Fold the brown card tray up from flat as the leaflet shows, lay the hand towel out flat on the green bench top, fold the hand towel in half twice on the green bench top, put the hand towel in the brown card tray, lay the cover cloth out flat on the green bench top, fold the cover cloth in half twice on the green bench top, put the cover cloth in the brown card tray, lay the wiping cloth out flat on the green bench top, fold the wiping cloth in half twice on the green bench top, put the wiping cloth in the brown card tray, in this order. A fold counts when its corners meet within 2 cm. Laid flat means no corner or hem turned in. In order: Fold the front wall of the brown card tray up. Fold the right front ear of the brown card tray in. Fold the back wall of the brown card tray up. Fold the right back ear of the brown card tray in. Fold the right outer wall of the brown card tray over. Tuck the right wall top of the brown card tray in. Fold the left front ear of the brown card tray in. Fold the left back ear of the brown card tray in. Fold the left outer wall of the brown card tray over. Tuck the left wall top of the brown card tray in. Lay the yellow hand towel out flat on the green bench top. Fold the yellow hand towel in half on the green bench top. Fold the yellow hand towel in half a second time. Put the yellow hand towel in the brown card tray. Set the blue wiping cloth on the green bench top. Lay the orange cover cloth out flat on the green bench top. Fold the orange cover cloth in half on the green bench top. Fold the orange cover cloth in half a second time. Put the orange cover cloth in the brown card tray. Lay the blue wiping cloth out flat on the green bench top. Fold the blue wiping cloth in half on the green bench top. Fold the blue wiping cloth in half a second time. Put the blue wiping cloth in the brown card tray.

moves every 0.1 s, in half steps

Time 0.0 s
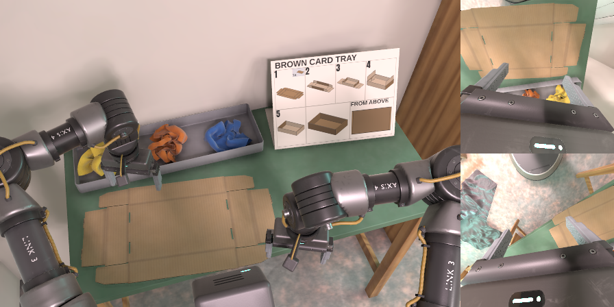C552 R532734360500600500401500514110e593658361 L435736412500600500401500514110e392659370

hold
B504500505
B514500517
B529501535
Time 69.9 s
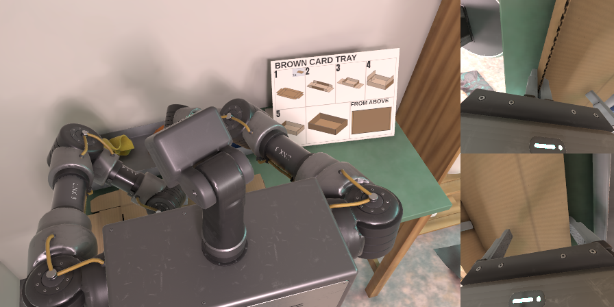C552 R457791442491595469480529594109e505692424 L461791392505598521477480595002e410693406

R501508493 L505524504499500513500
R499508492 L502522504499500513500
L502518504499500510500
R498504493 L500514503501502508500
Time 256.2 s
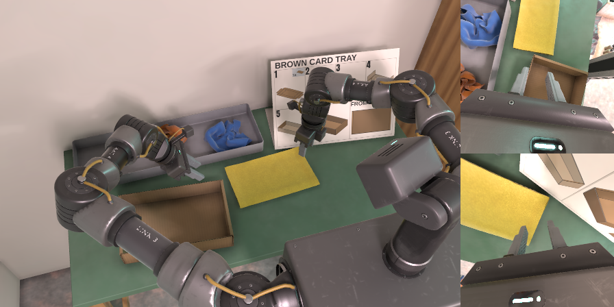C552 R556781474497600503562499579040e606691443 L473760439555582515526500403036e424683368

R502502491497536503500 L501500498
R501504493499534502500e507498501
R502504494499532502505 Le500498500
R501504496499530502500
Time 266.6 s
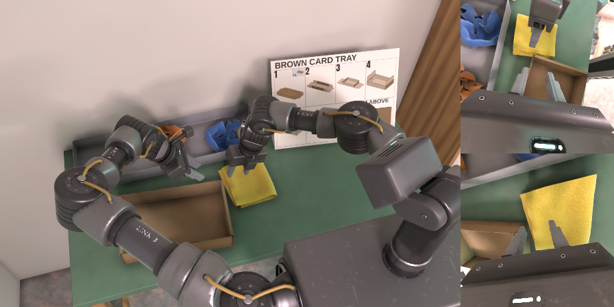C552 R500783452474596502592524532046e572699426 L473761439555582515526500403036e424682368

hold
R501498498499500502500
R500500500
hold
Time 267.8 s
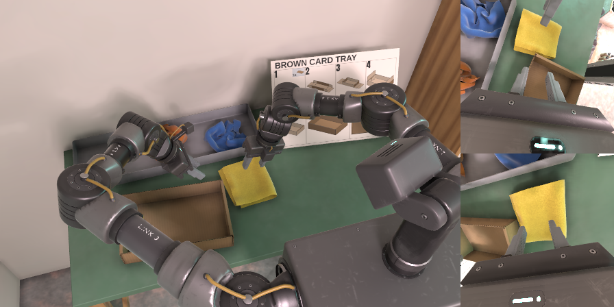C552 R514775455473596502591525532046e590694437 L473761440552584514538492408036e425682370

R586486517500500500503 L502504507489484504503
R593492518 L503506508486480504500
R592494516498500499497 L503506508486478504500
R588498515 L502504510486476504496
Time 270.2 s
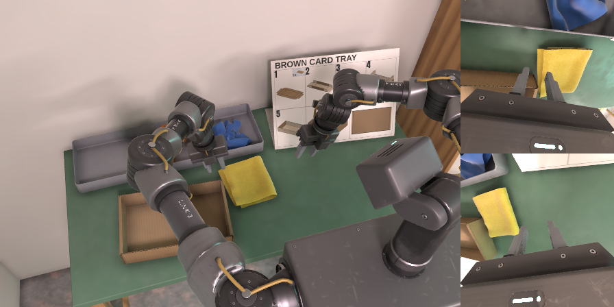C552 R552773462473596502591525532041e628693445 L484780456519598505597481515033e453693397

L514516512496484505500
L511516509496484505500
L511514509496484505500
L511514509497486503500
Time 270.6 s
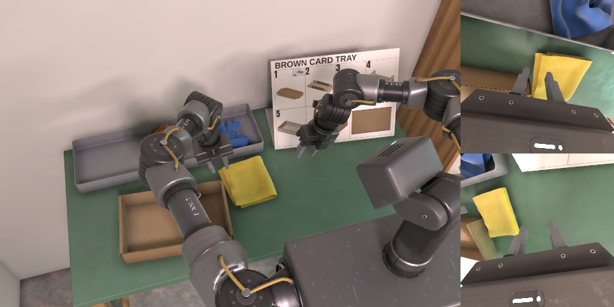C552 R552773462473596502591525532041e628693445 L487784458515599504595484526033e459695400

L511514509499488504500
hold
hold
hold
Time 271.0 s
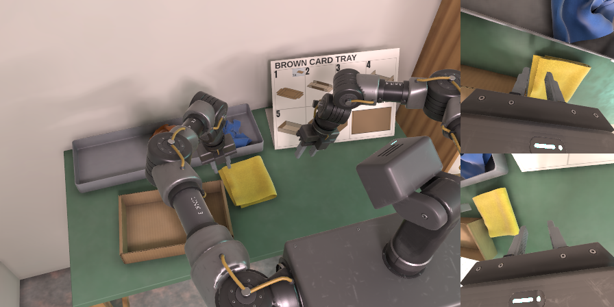C552 R552773462473596502591525532041e628693445 L488785459513599504594486531033e462697402

hold
L500506503501498496500
L502514507502498491505
L506526508504498490500
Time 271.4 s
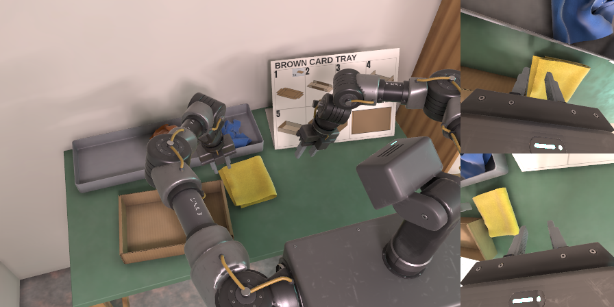C552 R552773462473596502591525532041e628693445 L488787460516599505593483532033e461698401

L506532508506500490500
L506536505504500493500
L503534503501500496497
L503530500
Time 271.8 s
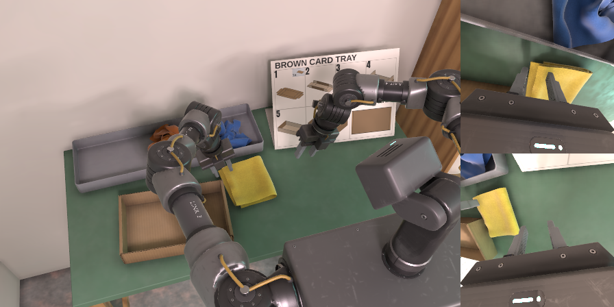C552 R552773462473596502591525532041e628693445 L489793461521598507592478532038e462703401

L500522500
L498512499
L498506499502498501494
L500504500
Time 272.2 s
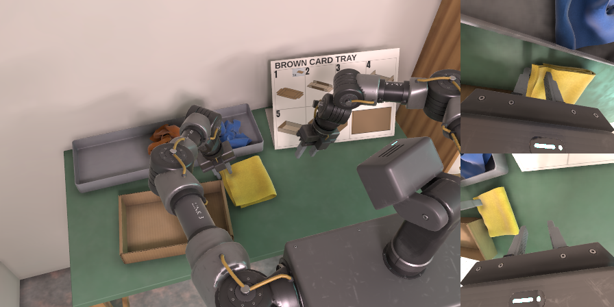C552 R552773462473596502591525532041e628693445 L490796461522597507592477532030e462705401

L502504501500500500495
L503504503
L504504501499500502495
L506502502
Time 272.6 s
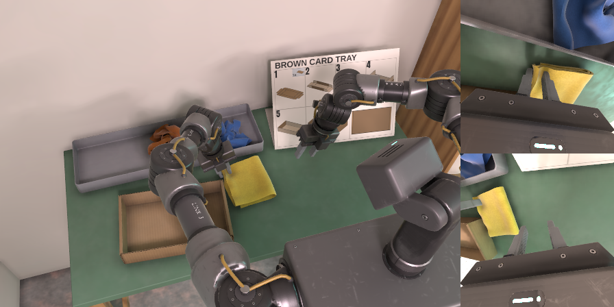C552 R552773462473596502591525532041e628693445 L490795462522597508592476532020e462705401

L504504501499500502495
L506504502
L504504501500500500495
L506502502
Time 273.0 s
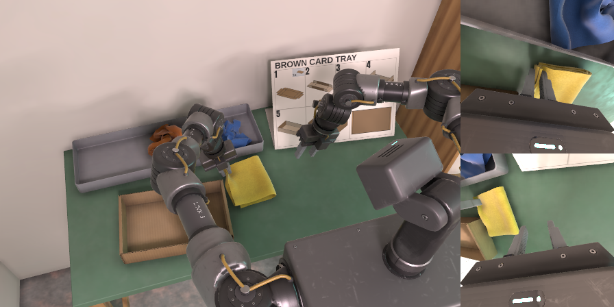C552 R552773462473596502591525532041e628693445 L491795462522597507592477532011e463705401

L506502502499500502495
L506502502499500502495
L507504501
hold
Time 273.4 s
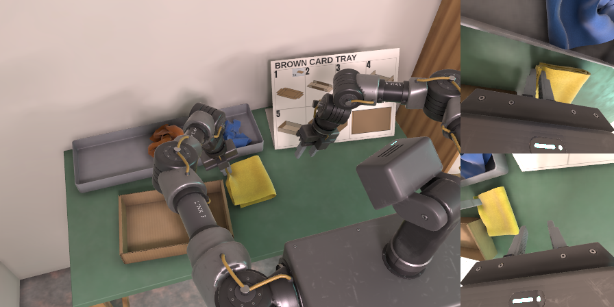C552 R552773462473596502591525532041e628693445 L492795463521597507592477532007e464705402

hold
hold
hold
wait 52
L503496500
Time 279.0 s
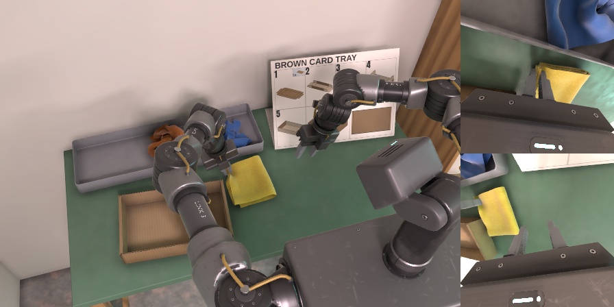C552 R552773462473596502591525532041e628693445 L492795463521597507592477532007e464705402

L507488501
L511480502500500503500
L515474505
L519466509499500504500
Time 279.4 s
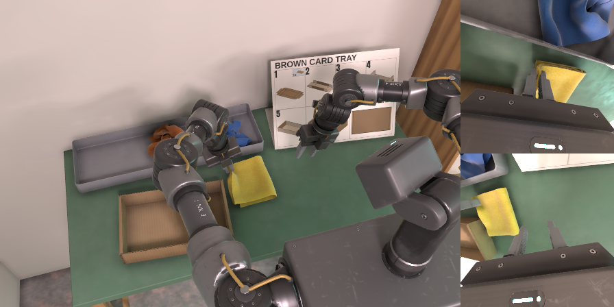C552 R552773462473596502591525532041e628693445 L494792463520598507592478532007e465702402

L522466508499500504500
L529466509499500504500
L529468509498500506500
L533468510498500506500
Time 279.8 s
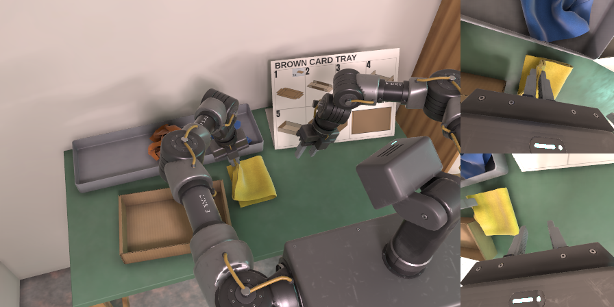C552 R552773462473596502591525532041e628693445 L499785465517598506593482532007e470698405

L535470512
L533476510499500504500
R500500500 L529482509
L525488508499500504500
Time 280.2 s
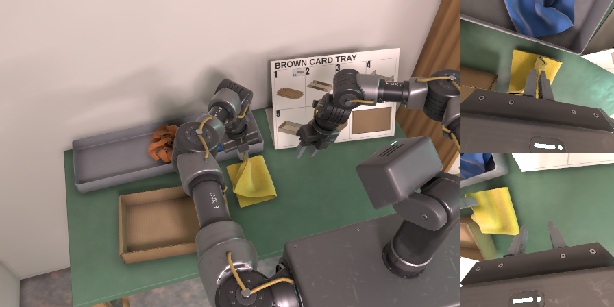C552 R552773462473596502591525532041e628693445 L505780467514599505593485532007e477695408

L520490507
L507500501500500500500
L493508496
L480518493500500497500
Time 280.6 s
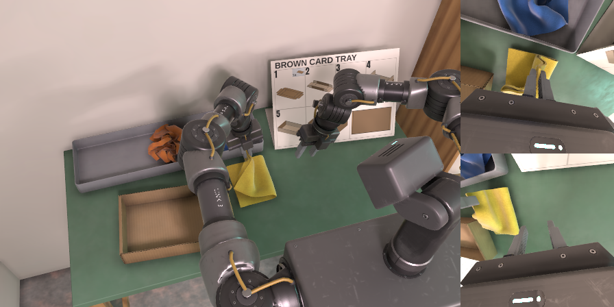C552 R552773462473596502591525532041e628693445 L508779468514599505593485533007e479694408

L477522493501500496500
L473526492502500494500
L471530491502500494500
L471534488502500494500
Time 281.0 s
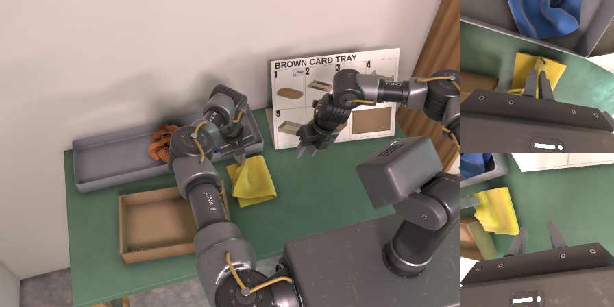C552 R552773462473596502591525532041e628693445 L503785466517598506593482532007e473698406

L472536489501500496500
L477532493501500496500
L483528496501500496500
L485522495
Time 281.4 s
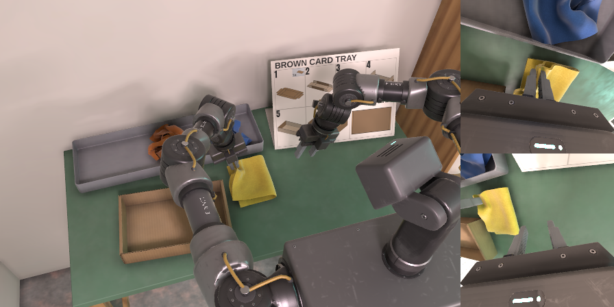C552 R552773462473596502591525532041e628693445 L498790465520598507592479532007e469702404

L491518495
L494510498501500498500
hold
hold
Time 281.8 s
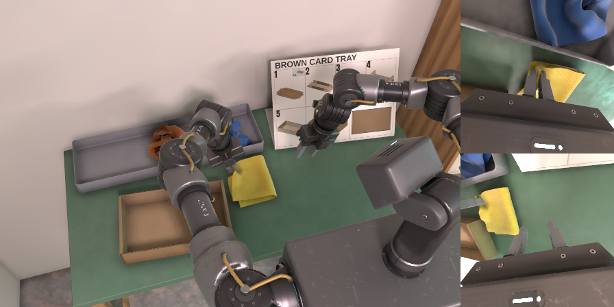C552 R552773462473596502591525532041e628693445 L496794464521597508592477532007e467704403

hold
L500500500500500500523
hold
hold
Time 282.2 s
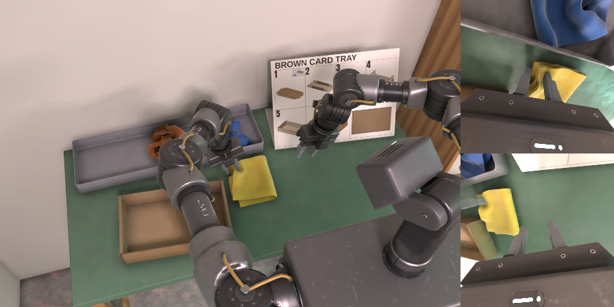C552 R552773462473596502591525532041e628693445 L496794464521597508592477532030e467704403

hold
L498496499500500500505
L498486499499500502500
L496476499499500504506
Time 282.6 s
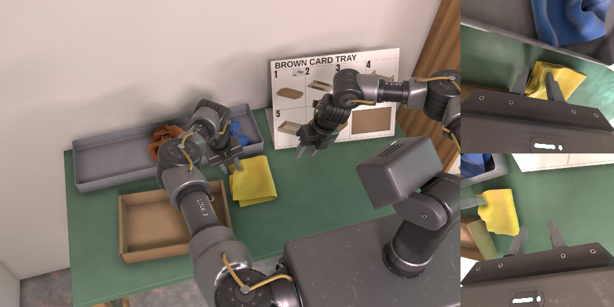C552 R552773462473596502591525532041e628693445 L496792464521598507592478532040e467703403

L497468497499500507500
L501464496498500509506
L508460494496500510500e510462506
L518460492496500510503
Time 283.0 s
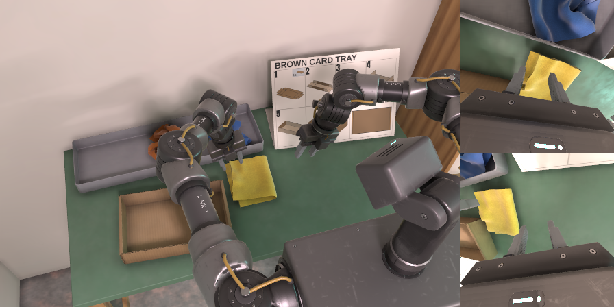C552 R552773462473596502591525532041e628693445 L497785463515599506593484532050e467698404

L523466488496500510500
L526474488498500509500
L523480491498500509500
L517486493
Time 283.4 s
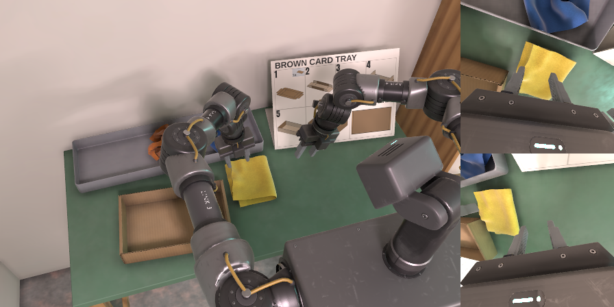C552 R552773462473596502591525532041e628693445 L502780461509600504594490533050e470693406

hold
hold
hold
hold
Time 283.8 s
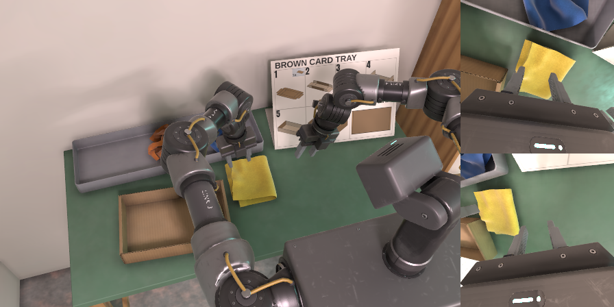C552 R552773462473596502591525532041e628693445 L502779461508600504594491533050e471692406

hold
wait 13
L497500500501500496503
L495502503502500489494
L492502506504500483500e466504487
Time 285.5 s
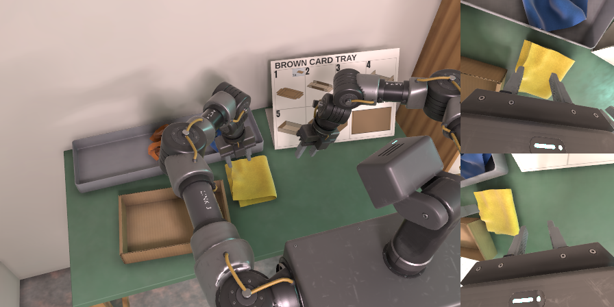C552 R552773462473596502591525532041e628693445 L502779461512599505594487533053e469693405

L492504506506500478486
L491504508507502474500
L489506506506502468493
L488504511507500464500
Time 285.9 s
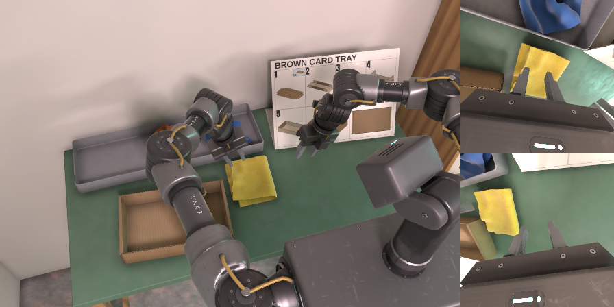C552 R552773462473596502591525532041e628693445 L500780463529595508590470531032e461696401

L486506509509500463495
L487504512510500464500
L488504511509500465496
L491502508508500470500
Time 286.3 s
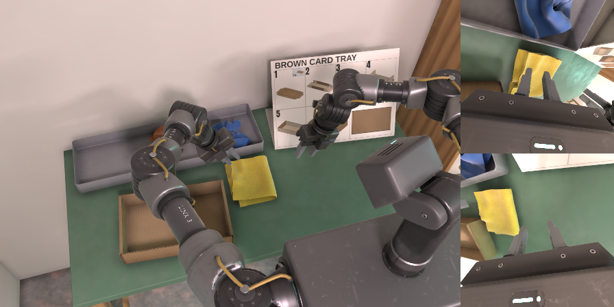C552 R552773462473596502591525532041e628693445 L497781465552585514580447529023e453703396

L492502506508500475500
L492502506506500481500
L492502503503500484500
L497500503502500491500
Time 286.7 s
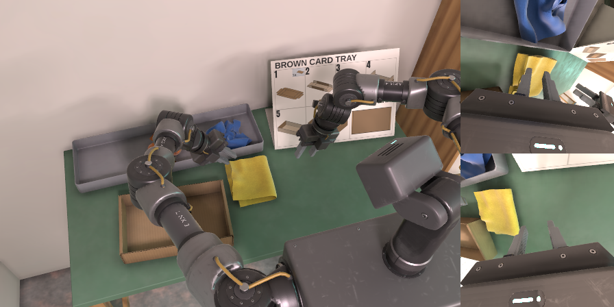C552 R552773462473596502591525532041e628693445 L496782466562576517572436526023e451707394

L499500502501500496503
hold
hold
L500500500500500500497
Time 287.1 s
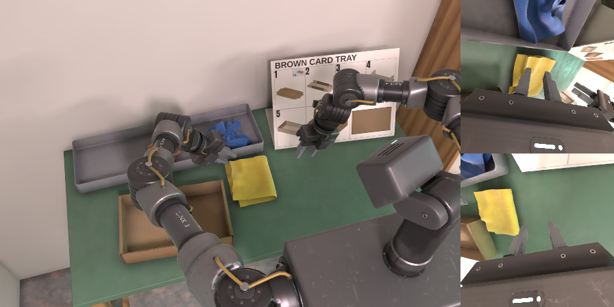C552 R552773462473596502591525532041e628693445 L495782466565574517570433526026e451707394

hold
hold
L503500497503506505503
L502500494508512509506
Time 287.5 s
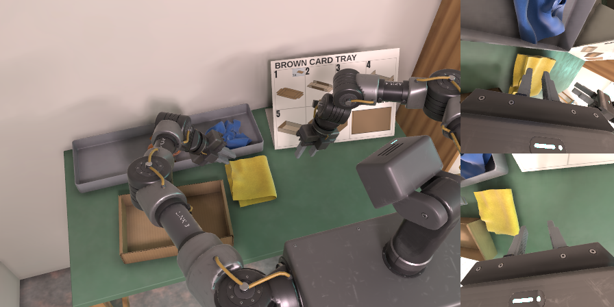C552 R552773462473596502591525532041e628693445 L495782466564575517571434525022e451707394

L502498494511516512500
L501500496511516512504
L501500496512516513500
L502500494512518513504
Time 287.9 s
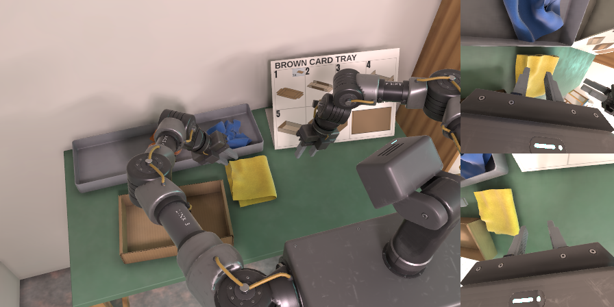C552 R552773462473596502591525532041e628693445 L496782465560579516578439511031e451705394

L502498494511518515500
L502498494511520515505
L504500493511522515500
L502500494511524515505
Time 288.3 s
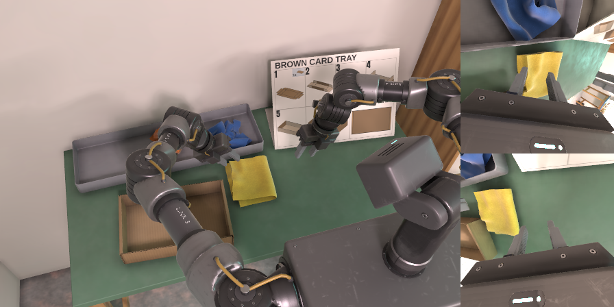C552 R552773462473596502591525532041e628693445 L496782464554583514584447495040e451701395

L502500494511524515500
L502500494511526518506
L502498491511528518500
L502498491511530518506
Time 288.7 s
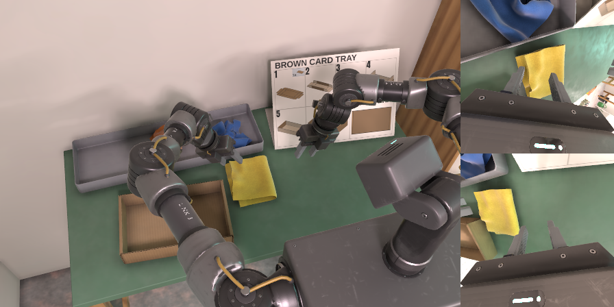C552 R552773462473596502591525532041e628693445 L497782463546588512587458475051e452697396

L502500491511530518500
L502502491510532519506
L502502491510534519500
L504500490510534519506
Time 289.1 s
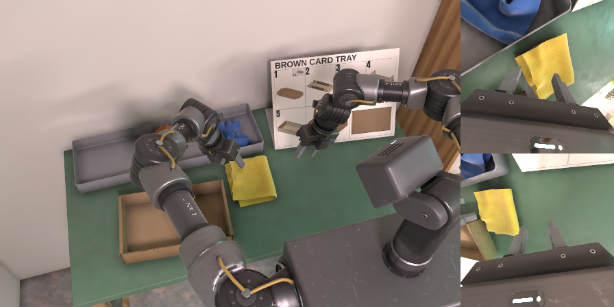C552 R552773462473596502591525532041e628693445 L497782461537593510584472453063e455693398

L504500490509534521500
L504500490507536519506
L504502490506536518500
L502502491506536518506
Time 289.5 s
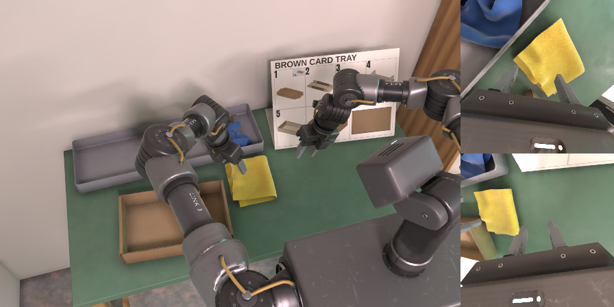C552 R552773462473596502591525532041e628693445 L498782459528596507574484435075e459688401

L502502491504534517500
L502502491502534515505
L504502493502532515500
L504504493501528514500
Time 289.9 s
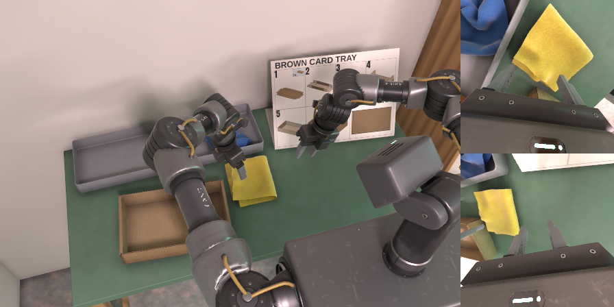C552 R552773462473596502591525532041e628693445 L498783458517599504555494417086e465685403

L504502495501518508500
hold
hold
hold
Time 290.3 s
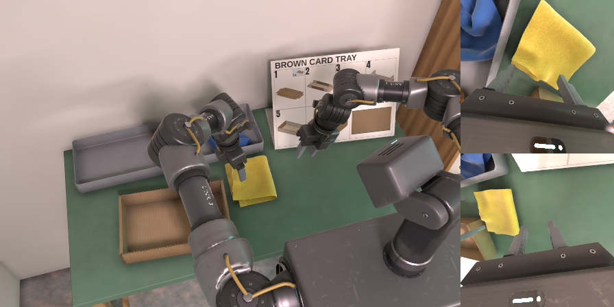C552 R552773462473596502591525532041e628693445 L499783457513599503549497413086e467684404

L500502497500510506504
L501504493499520510508
L504502493498524511500
L502502494499522510511
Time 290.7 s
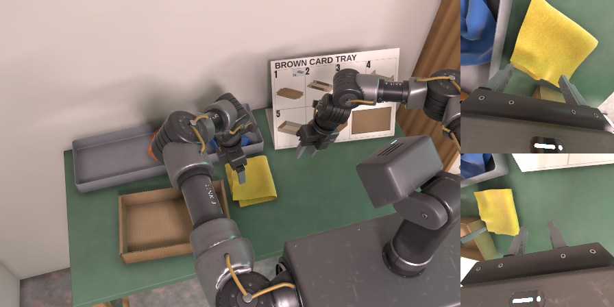C552 R552773462473596502591525532041e628693445 L499784456508600502539498408094e470683406

L501502496501520508500
L500504494499518507500e512504505
L500504497499514507500
L503504497499512504503
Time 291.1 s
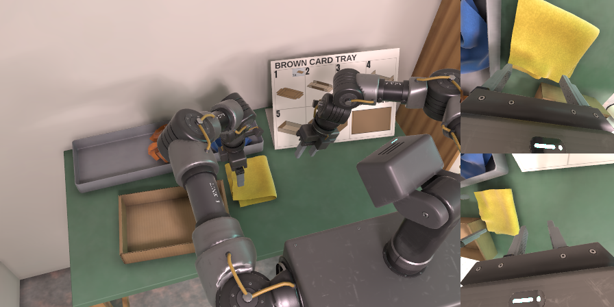C552 R552773462473596502591525532041e628693445 L499784455503600501527500404097e473683407

L503504497499510504500
L500504497499508504500
L498504499500506503500
L498504499499504502500e499512502
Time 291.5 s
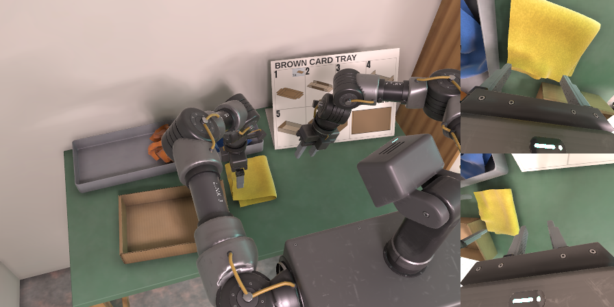C552 R552773462473596502591525532041e628693445 L499785455500600500522500402100e475683407

L501504498
L501506498
L502506501
L501510498
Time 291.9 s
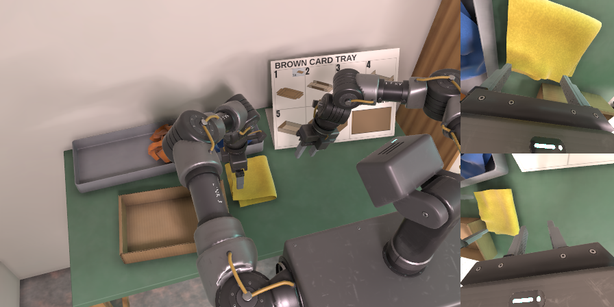C552 R552773462473596502591525532041e628693445 L499786455500600499520499402100e475685407

L501512498
L500514497
L500516500
L500516500
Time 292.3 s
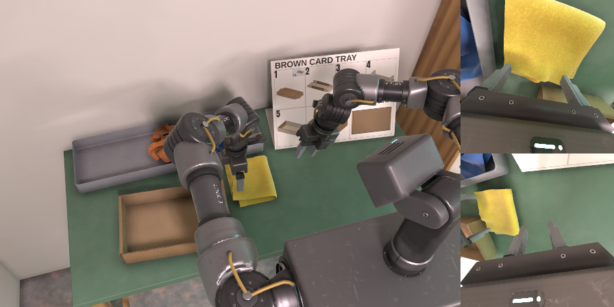C552 R552773462473596502591525532041e628693445 L499789455500600499521499402100e476687407

L502516501
L501514498
L501514498
L500514500
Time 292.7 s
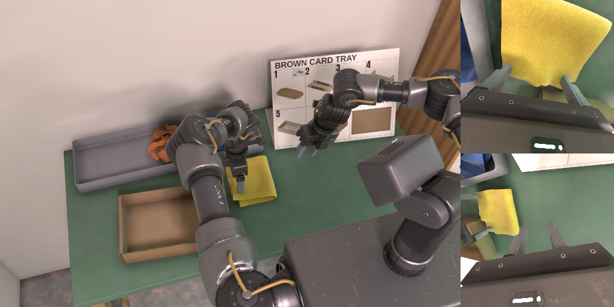C552 R552773462473596502591525532041e628693445 L500792455500600499521499402100e476689408

L499514502
L499512502
hold
L500506500
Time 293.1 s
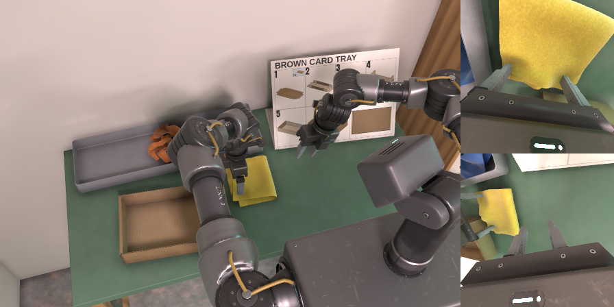C552 R552773462473596502591525532041e628693445 L499794455500600499521499402100e477691408

hold
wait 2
L500504500500498500500
L503502500500494500504
L504502498500492500500
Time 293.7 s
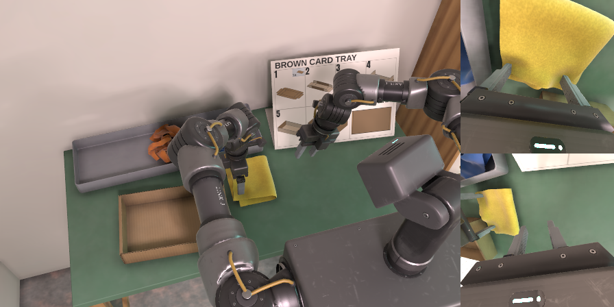C552 R552773462473596502591525532041e628693445 L500794455500600500522500402100e477691408

L505502497500492500500
L505504497500492500500
L504504498500492500505
L505504497500490500500
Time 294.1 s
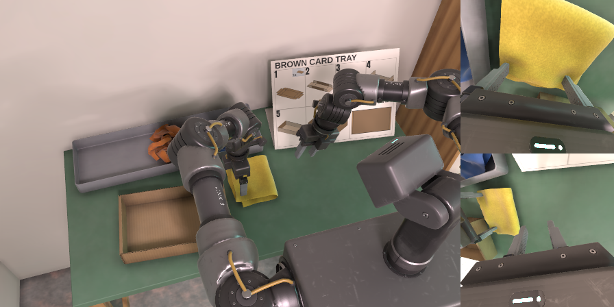C552 R552773462473596502591525532041e628693445 L501794455500600500528500404108e477691408

L505504497500490500500
L505504497500492500500
L506504500500492500500
hold
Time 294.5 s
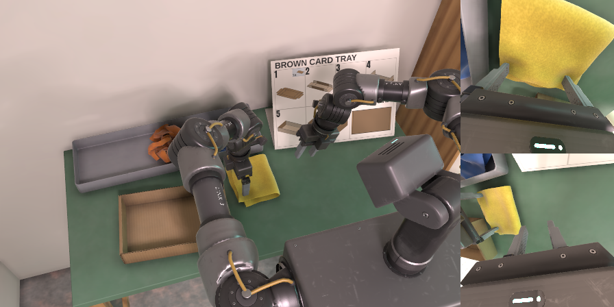C552 R552773462473596502591525532041e628693445 L501794454500600500533500406108e477692408

hold
hold
L501496498
L501488498500500497500
L498478499501498493500
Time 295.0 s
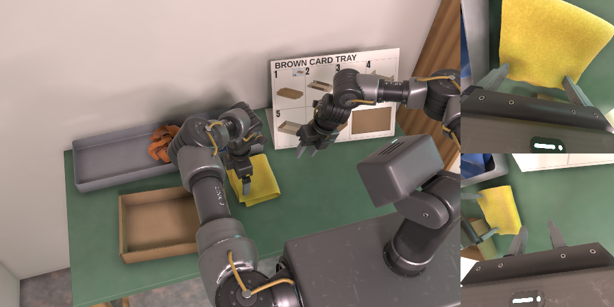C552 R552773462473596502591525532041e628693445 L502793454500600500534500406108e477691408

L496474499502498491497
L493470499503498487500
L493468499503498484496
L490468496506494478500
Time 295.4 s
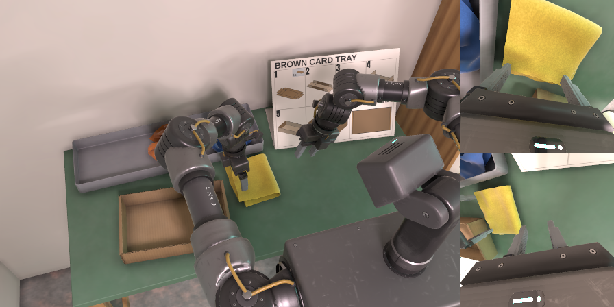C552 R552773462473596502591525532041e628693445 L501787454509600502535499406101e469688405

L488468495507490471491
L484470497506488466500
L484474497505488464493
L484482497505488467500
